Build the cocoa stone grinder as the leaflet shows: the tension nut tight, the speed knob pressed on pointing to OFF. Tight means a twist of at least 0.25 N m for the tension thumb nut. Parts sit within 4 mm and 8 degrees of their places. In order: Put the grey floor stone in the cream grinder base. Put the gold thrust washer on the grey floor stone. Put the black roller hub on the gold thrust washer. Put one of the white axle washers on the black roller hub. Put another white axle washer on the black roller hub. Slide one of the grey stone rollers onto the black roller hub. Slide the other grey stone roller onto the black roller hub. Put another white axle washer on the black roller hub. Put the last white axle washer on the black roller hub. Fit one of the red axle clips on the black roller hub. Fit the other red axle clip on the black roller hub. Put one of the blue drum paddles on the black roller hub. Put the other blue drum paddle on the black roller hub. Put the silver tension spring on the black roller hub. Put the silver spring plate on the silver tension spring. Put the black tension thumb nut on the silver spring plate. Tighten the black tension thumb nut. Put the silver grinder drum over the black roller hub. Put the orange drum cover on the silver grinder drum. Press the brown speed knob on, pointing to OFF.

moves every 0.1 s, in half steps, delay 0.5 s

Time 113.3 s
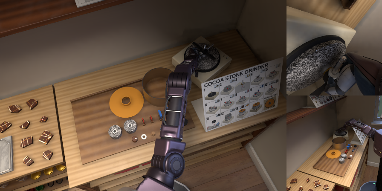C562 R564755450581529551441548565019t516517590i514560592m505537555r492536549l481534545e522691362

R475470483m500500501r500500501
R481468487l500500501
R491480492r500499501l500500501
hold
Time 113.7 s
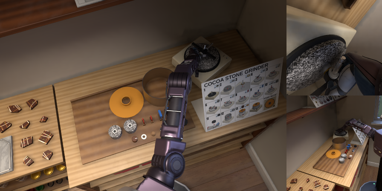C562 R564755450581529551441548565026t513512590i513565591m505537561r492535553l482532547e522691362

hold
hold
hold
hold
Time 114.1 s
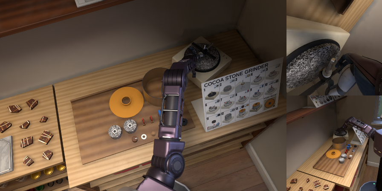C562 R560751447581529552441548565024t513514590i513564591m505537562r492535555l482532549e517684362

hold
R499496496
hold
hold
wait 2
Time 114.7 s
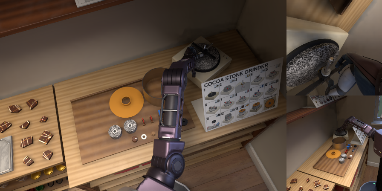C562 R560750447581529551441548565023t513514590i513564591m505537562r492534555l482532550e517683362

Rt501499503i500503504m500500503
Rt501493510i501511511m499504519
Rt501483513i503519513m499524537
Rt500478509i504519508m499544537
Ri505513502m499545523
Rt499491500i504505500m502533507
Ri503502500m501516501
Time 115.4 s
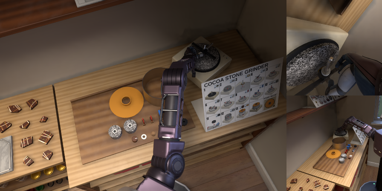C562 R560750447581529551441548565024t513514591i513565592m505537563r492534555l482532550e517683361

Rt499498500
hold
hold
R474490486496496508500t500502501i500498501m500498500
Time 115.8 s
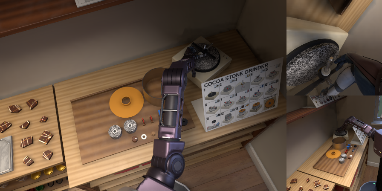C562 R560750447581529551441548565074t514494604i517587604m504574604r492534555l482532550e517683361

R446482472493490517500
R423474460492484526500
R415474455491482528500
R410474452489482531500
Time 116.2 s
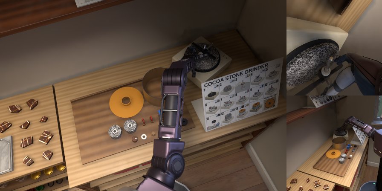C562 R560750447581529551441548565081t513489603i520589604m505590606r492534555l482532550e517683361

R410476452487482532500
R420476457490484527500
R438480466492486520500
R462488481496492512500
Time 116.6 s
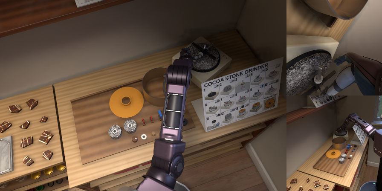C562 R548747441572541556431542558081t513491604i520587605m505588605r492534555l482532550e519673358

R485494492
hold
hold
B500502500
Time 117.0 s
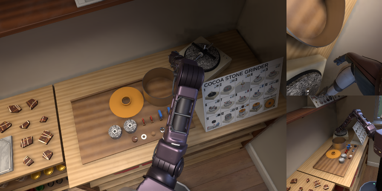C562 R531742432556558560417532547081t513492604i520587605m505588605r492534555l482532550e527661350

B501509500
R497498497 B503520501
B505531501
B507540501
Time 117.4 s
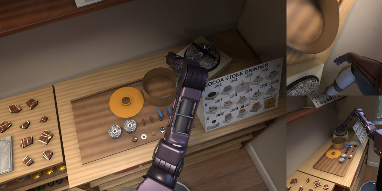C562 R528742431552561560415529544081t513492604i520587605m505588605r492534555l482532550e530660348

B508547501
B509554501
B510560501
B510563501
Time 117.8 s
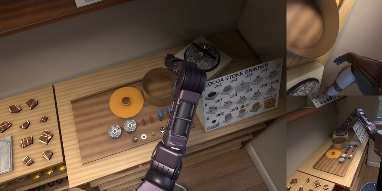C562 R525742426552561560415529544081t513492604i520587605m505588605r492534555l482532550e527659344

B510565501
B510565501
B510563502
B510561502
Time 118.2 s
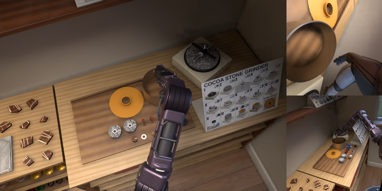C562 R513742411552561560415529544081t513492604i520587605m505588605r492534555l482532550e514659328

B509555501
B508549500
B506540501
B505532501
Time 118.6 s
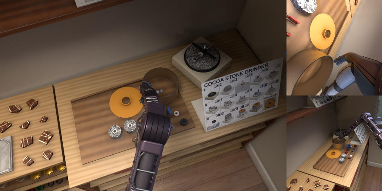C562 R493742384552561560415529544081t513492604i520587605m505588605r492534555l482532550e497659305

B504522501
B502512500
hold
hold
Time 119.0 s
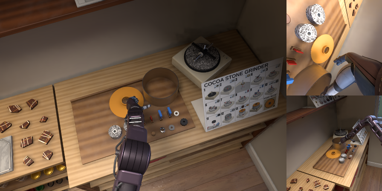C562 R478741365552561561415529543081t513492604i520587605m505588605r492534555l482532550e482660285

hold
hold
hold
hold
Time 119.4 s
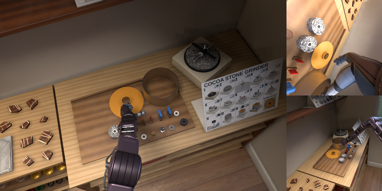C562 R473741359551561561415529543081t513492604i520587605m505588605r492534555l482532550e476660276

hold
R474512485497494509500
R447526471493490517500
R426540461491486524500
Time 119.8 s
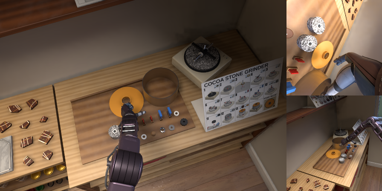C562 R474742359551561561415529543081t513492604i520587605m505588605r492534555l482532550e476660276

R416548456490482528500
R412552455489480531500
R413552457489480531500
R423546462490484526500
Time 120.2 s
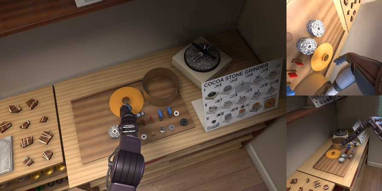C562 R470743357547564561412526541081t513492604i520587605m505588605r492534555l482532550e477660276

R440534469492488521500
R465518482495492512500
R485506492
hold
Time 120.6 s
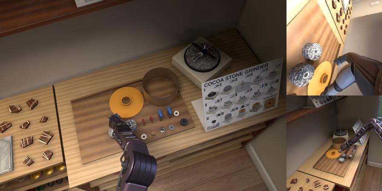C562 R455752349530574560406514530081t513492604i520587605m505588605r492534555l482532550e485666277

hold
hold
hold
hold
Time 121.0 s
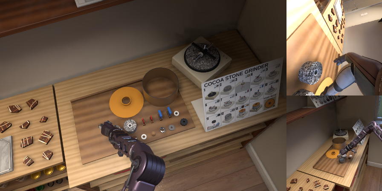C562 R443760343513581558402501520081t513492604i520587605m505588605r492534555l482532550e491676278

R500500500
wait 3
R499508498510500499500
R499518498520500496500
R497526499529500493500e490520514
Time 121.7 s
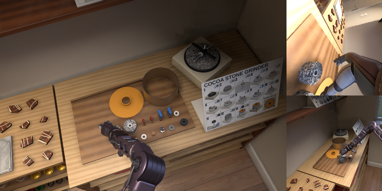C562 R443760343512581558402501520081t513492604i520587605m505588605r492534555l482532550e491676279

R497530497535500491500e487528517
R497530497537500492500e491538518
R499532496537500492500
R499532496537500492500
R498534494535500493500
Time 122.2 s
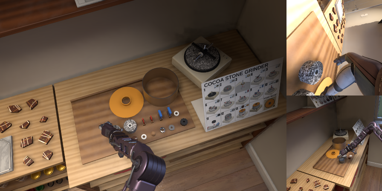C562 R443761343513578561402500520081t513492604i520587605m505588605r492534555l482532550e491678279

R499538496529500493500
R499540498520500496500
R499534498510500497500
R499524498504500499500
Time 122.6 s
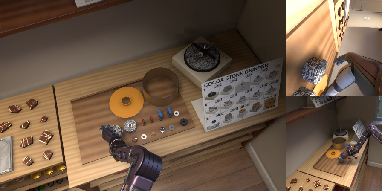C562 R443767344516561578402500520081t513492604i520587605m505588605r492534555l482532550e489685283

R499512496
R499504498
hold
hold
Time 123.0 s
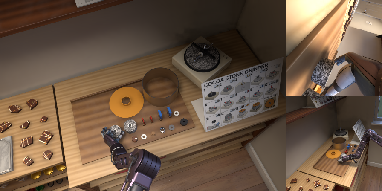C562 R443773344518541589402500520081t513492604i520587605m505588605r492534555l482532550e487697285

hold
Rt500507501i500495501m500496500
hold
Rt500506500i500496500m500496500
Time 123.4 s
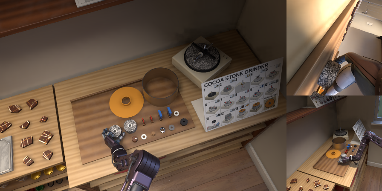C562 R443778344519538590402500520081t513492604i520587605m505588605r492534555l482532550e487701285

Rt500503500i500497500m500496500
Rt500503500i500497500m500496500
Rt500505500i500497500m500495500
Rt500499500i500497500m500495500
Rt500499500i500497500m500495500
Ri500502500m501495500
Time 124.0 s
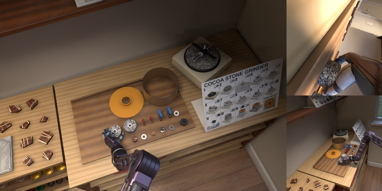C562 R443778344519538590402500520072t513499605i520582606m505584605r492534555l482532550e487701285

Rt500501500i500501500m501500500
Rt500512501i500496501m500496500r500500499l500501499
Rt500522500i499490501m500491499r500500497l501500498
Rt501528498i499487500m500487498
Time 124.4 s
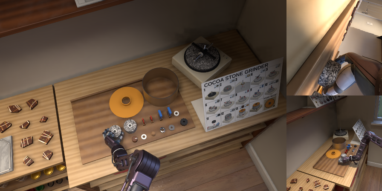C562 R443778344519538590402500520067t513499605i520578606m505578605r492534555l482532550e487701285

Rt501526498m500486498l501500498
Rr500500498l500500498
Ri500488500r500500498
R497488499r500500498l500500498
R497470499r500500498
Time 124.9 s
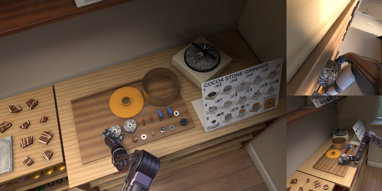C562 R443778344519539590402500520063t513502605i520577606m505577605r492534554l482533548e487701285

R498454501
R497446499r500500498l500501498
R497454497
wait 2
Rt499525498r500501499l500501499
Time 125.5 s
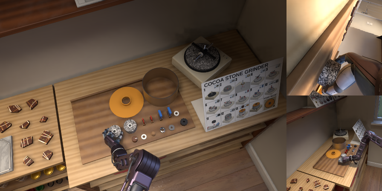C562 R443776344519539590402500520062t514502605i520577606m506576605r492534550l482533545e487699285

R499496498
R499490498
R497464499
R496438499497502503500r499501499
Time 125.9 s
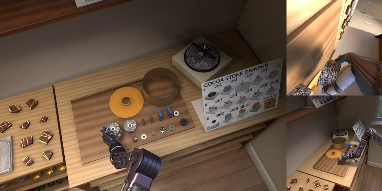C562 R443768344519539590402500520062t514502605i520577606m506576605r492534549l482534544e488692284

R491424505487504511500
R489428510475508519500
R488438516469508522500
R488450516469508522500
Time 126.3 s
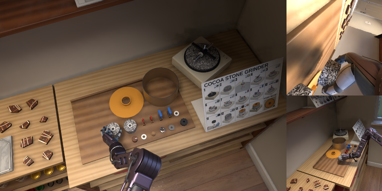C562 R443767344519539590402500520062t514502605i520577606m506576605r492534548l482535543e488691284

R491454518469508522500
R491452518469510522500
R492450520469510522500
R490452520469508522500
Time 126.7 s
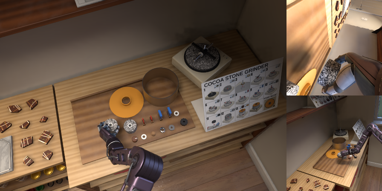C562 R441755345519548586403495523062t514502605i520577606m506576605r491535547l482535543e489679280

R492452520469508522500
R491454518469508522500
R491452518471508522500
R491452518469510522500
